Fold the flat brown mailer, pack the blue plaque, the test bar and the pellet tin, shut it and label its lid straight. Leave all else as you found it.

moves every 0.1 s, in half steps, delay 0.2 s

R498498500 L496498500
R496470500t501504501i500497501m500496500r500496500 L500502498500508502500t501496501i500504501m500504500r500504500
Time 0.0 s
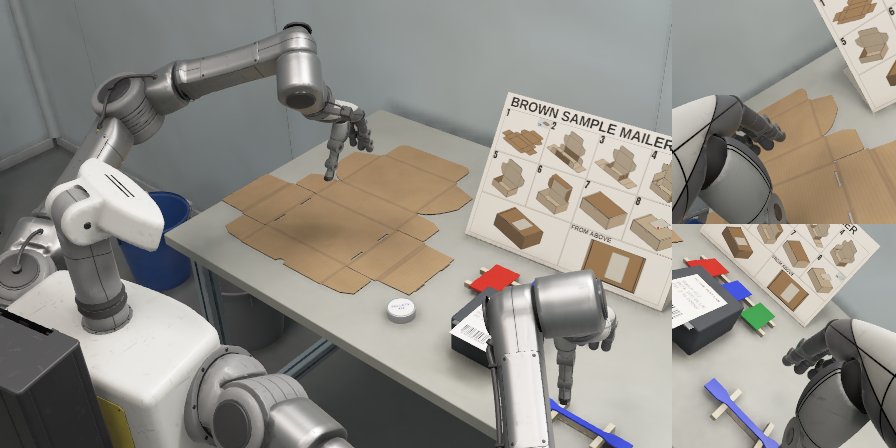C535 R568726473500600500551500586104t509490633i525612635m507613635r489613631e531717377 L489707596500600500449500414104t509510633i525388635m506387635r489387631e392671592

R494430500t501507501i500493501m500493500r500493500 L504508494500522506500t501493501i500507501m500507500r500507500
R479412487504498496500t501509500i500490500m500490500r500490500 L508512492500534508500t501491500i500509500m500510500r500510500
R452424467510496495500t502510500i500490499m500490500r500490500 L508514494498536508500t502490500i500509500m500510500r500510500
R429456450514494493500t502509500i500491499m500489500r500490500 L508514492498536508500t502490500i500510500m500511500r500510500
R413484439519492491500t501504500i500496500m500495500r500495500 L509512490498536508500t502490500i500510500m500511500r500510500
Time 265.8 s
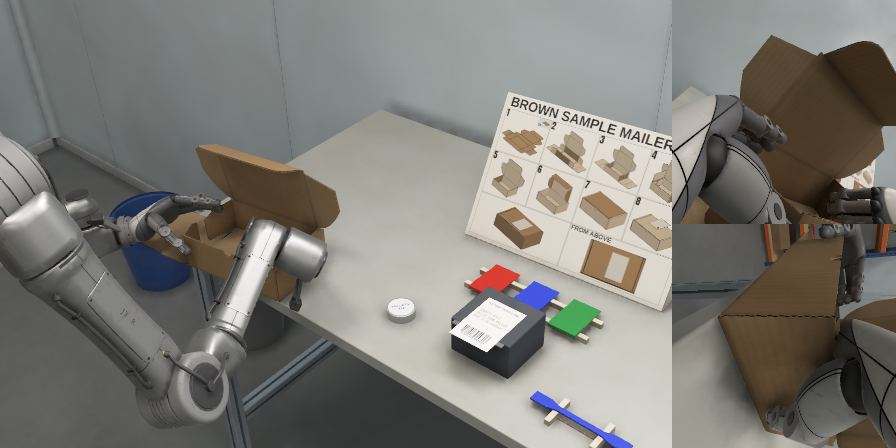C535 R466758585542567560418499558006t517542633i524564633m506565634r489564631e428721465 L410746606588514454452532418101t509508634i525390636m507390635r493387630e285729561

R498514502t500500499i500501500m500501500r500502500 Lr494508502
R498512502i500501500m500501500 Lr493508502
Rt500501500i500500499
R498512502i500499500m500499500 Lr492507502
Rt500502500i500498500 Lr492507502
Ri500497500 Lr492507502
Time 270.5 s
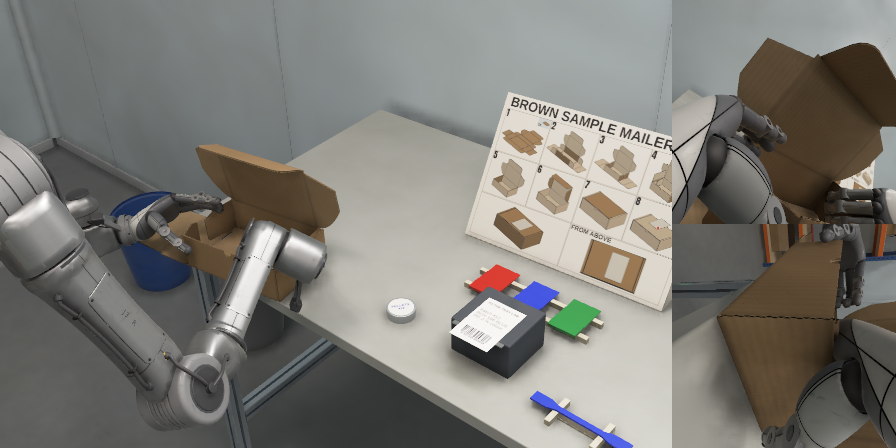C535 R465757586542566562418499557036t514524634i524577636m506576635r489577631e428721464 L411745606588514454452534419101t509508633i525390636m507390635r489390631e285729561

R498500500
hold
R498500500
R498498500 Lr491506501
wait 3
L498508498t499504499i500496498m500496499r490502502
Ri501499499 L498504498t500503499i500498499m500498500
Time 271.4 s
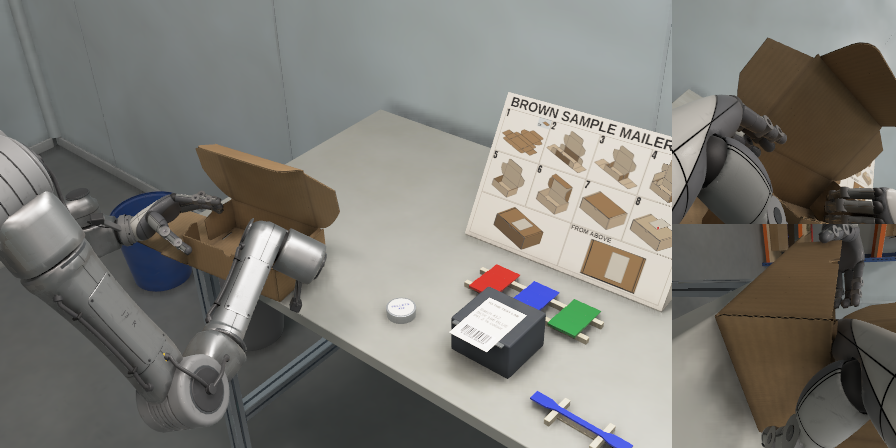C535 R465757586542565563418499557036t514524634i524577636m506576635r489577631e428721464 L411745606588514454452534419101t509508633i525390636m507390635r489390631e285729561

L496500498t499505498i500495498m500495499r491499500
L494498498t500501500i500497499m499500500r492502501
L494492500t500502499i500491497m500497499r493498499
R498500498 L492484500i500493497r493499499e479492523
L492480500t500504497i501489495m500495497r495497498
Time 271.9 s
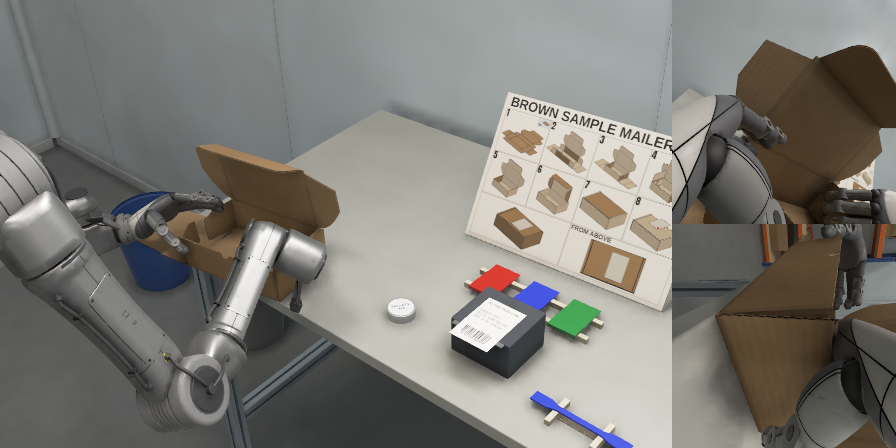C535 R465757586542565563418499557036t514524634i525577635m506576635r489577631e428721464 L410744606588514454452533418104t508513632i525391636m507386635r484387631e284729561

L492478502t499507496i501489494m500493495r498493496
Ri499499500 Lt499509495i500491494m500491494r505490494
L496492498i500496496r507491494
Lr507494496
Lr506497498
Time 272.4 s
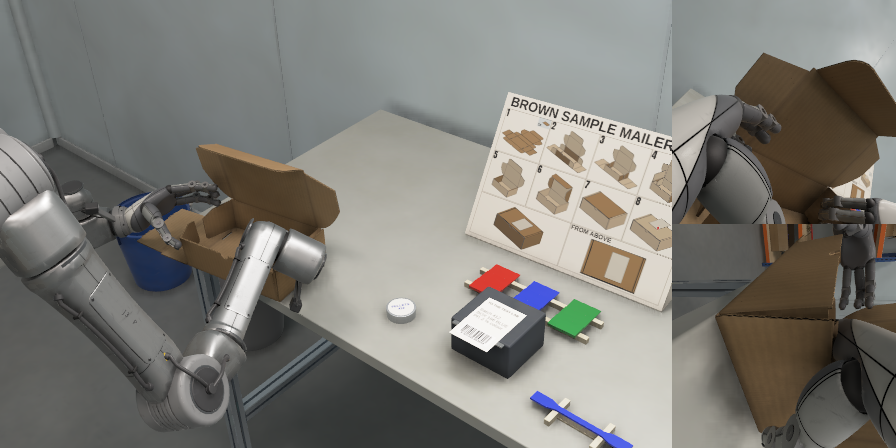C535 R465757586542565563418499557036t514524634i525577635m506576635r489577631e428721463 L409740606588514454452530418104t508520628i525376628m507378629r480379627e279727566

L500500498
Lr502500500
Lt500498501i500501501m500502501r500501501
Ri500499500 L500506498502504500500t500497501i500504503m500504503r500505503
L502514498504506498500t500495502i500502501m500501500r500506504
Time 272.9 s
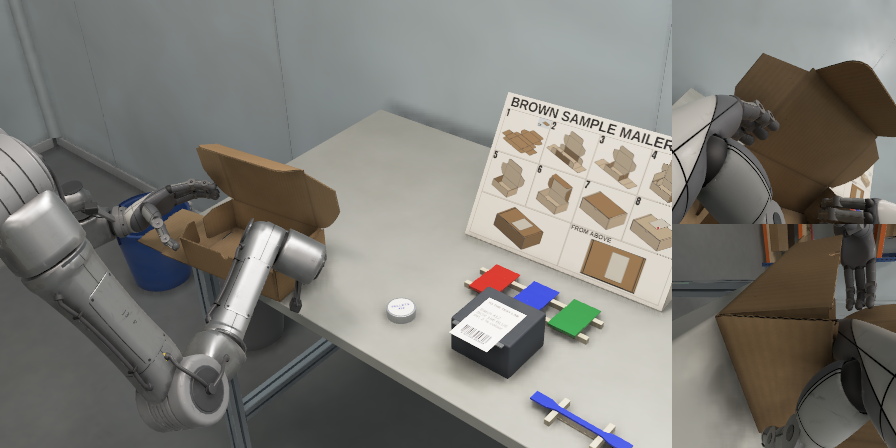C535 R465757586542565563418499557036t514524634i524577635m506576635r489577631e428721463 L409740606588514454452530418104t507522627i525374627m507375628r489373623e279727565

L504518498504508498500t500499500m500501500r500501501
L502516498502508498500t500498502i500503502m500503502r500501501
L500512500t500497502m500504503r500504503
Ri501499500 L498512500i500504503m500504503
L498510502t501495503i500505503m500505503r500506503
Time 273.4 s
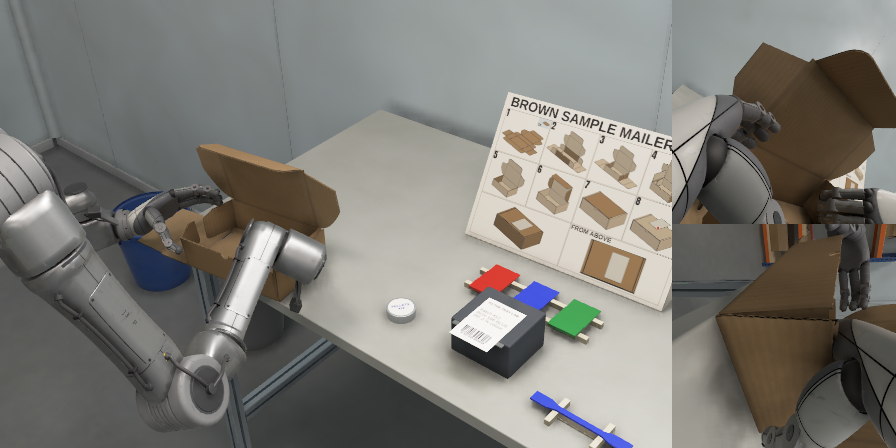C535 R465757586542565563418499557036t514524634i525577635m506576635r489577631e428721463 L410743605585514450448532421104t508519628i525377628m507378629r489377626e282728565

L498510502i500505503m500505503r500504502
L500510502t500496501i500503501m500501500
L500512500498500502500t500491502i500506502m500504501
Lt500499500i500501501m500501501
Ri499498500 Lt499502499i500498499m500499500r496503501
